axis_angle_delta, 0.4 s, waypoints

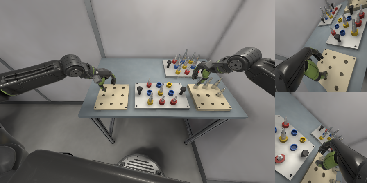R 556 -237 157, 0 1 -100, 95 31 0, 27, tips 15 26 125, 24 68 126, 6 68 126, -10 40 66, -21 40 59. L 448 245 127, 1 -1 -100, -90 43 -1, 46, tips 15 -16 124, 23 -78 126, 7 -77 125, -10 -41 66, -21 -39 59. Base. Camera 98 14 550, 62 11 -77, 18 -98 0

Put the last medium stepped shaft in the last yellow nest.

right position: 2.4 -16.4 -1.3; rotation: -0.01 0.02 -1.00 10.5; gripper: 2.7; thumb: 0.0 0.0 0.0; index: 0.0 0.0 0.0; middle: 0.0 0.0 0.0; ring: 0.0 0.0 0.0; little: 0.0 -0.1 0.0
left position: 0.0 0.0 0.0; rotation: 0.94 0.33 -0.03 0.1; gripper: 4.6; thumb: 0.0 0.1 0.0; index: 0.0 -0.1 0.0; middle: 0.0 -0.1 0.0; ring: 0.0 0.0 0.0; little: 0.0 0.0 0.0
base: 0.0 0.0 0.0
